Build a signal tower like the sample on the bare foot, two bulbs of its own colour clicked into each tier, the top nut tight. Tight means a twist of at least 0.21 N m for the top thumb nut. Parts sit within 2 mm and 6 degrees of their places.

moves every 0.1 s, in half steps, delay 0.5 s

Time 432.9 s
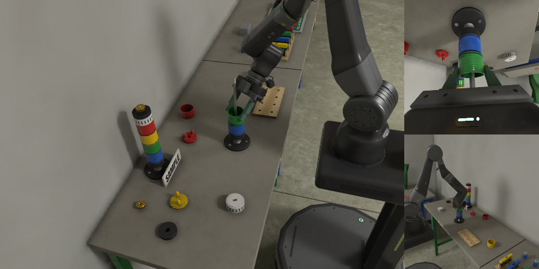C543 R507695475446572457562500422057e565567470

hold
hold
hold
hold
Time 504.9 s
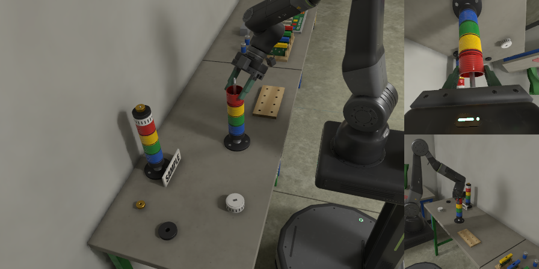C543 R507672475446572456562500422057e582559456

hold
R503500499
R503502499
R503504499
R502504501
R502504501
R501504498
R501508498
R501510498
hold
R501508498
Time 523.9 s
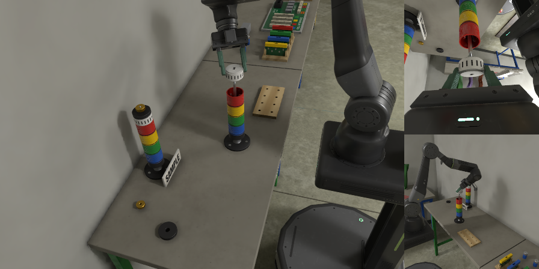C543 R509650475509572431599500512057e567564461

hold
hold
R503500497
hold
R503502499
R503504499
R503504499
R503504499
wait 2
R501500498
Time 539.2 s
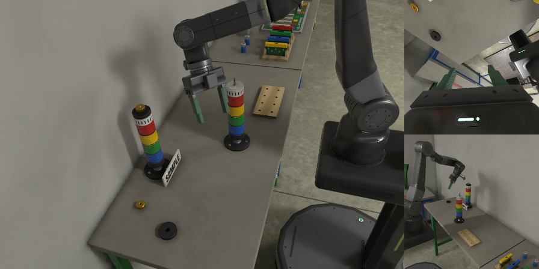C543 R488660425517591462578511562076e561564437

R449554452512480512500
R452558455512480512500
R454560456510482511500
R457562459511482509500
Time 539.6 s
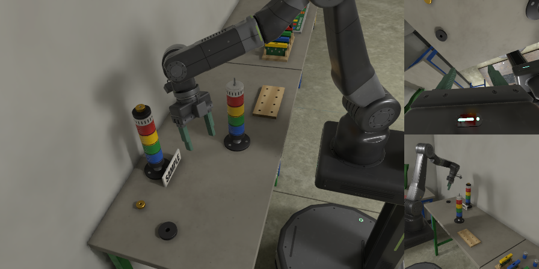C543 R479669413514595474567511574076e551569428

R459564465511482509500
R459568465509484510500
R459570463509486510500
R465574465508488508500
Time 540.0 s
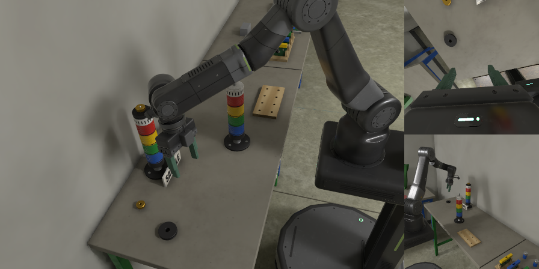C543 R466683401509599486552507585076e540578419

R472576468506490507500
R476572474506492507500
R483564479505494504500
R490546487501496503500
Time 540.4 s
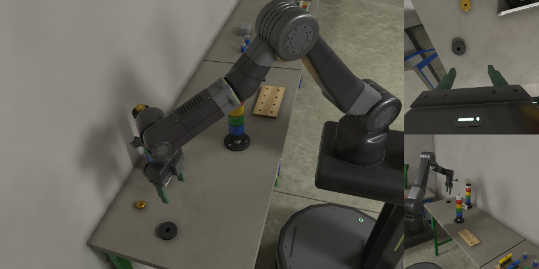C543 R457696393505600494541504591076e530589409

R496526494501498503500
R501510498
R503502499
hold
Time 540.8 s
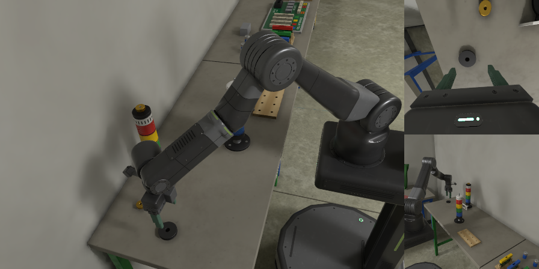C543 R450713386501600499534500594076e523601402

hold
hold
hold
R503496503
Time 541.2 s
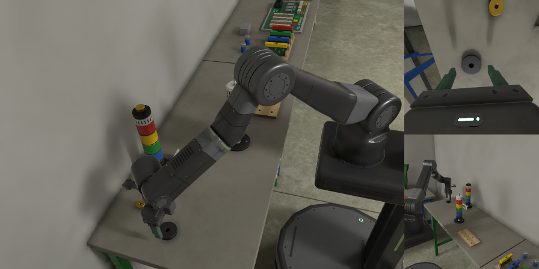C543 R449719385500600500533500594076e522604401

hold
hold
hold
hold
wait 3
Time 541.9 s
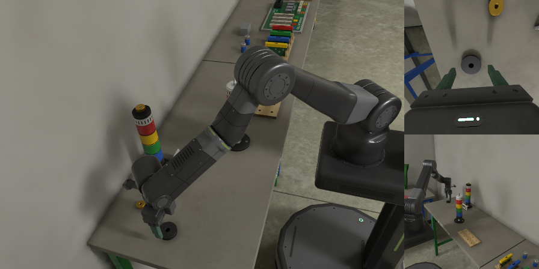C543 R449718385500600500533500594076e522604401

hold
R502502501500498500503
R504506500500498500497
R504512500
R504516500499500502495
R503520499
R503522499
R503522499
R502518501500500500497
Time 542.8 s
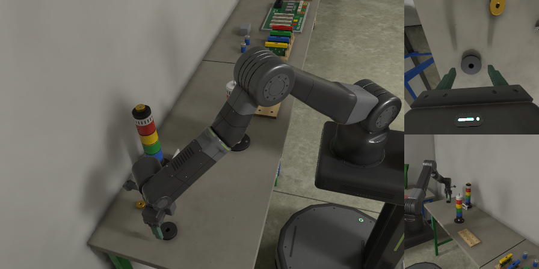C543 R449720385500600500532500595079e521605401

R502512501
R502506501
R504502502
hold
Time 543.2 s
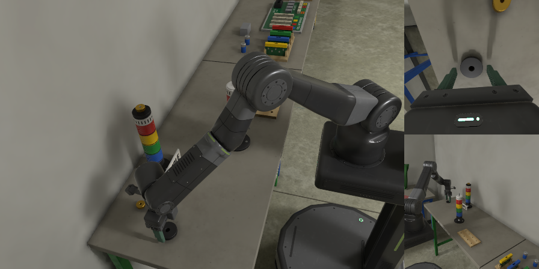C543 R450725384500600500532500595071e520607400

R502498501
R502498501500500500482
R502498501
hold
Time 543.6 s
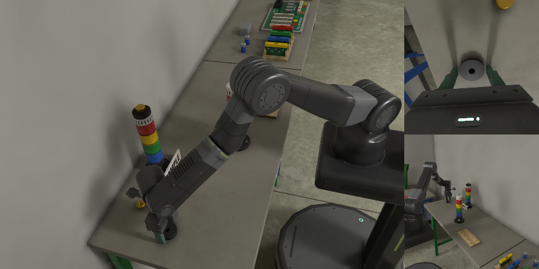C543 R450728384500600500532500595068e519609399

hold
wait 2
R502498501500500500490
R502498501500500500490
R502498501500500500490
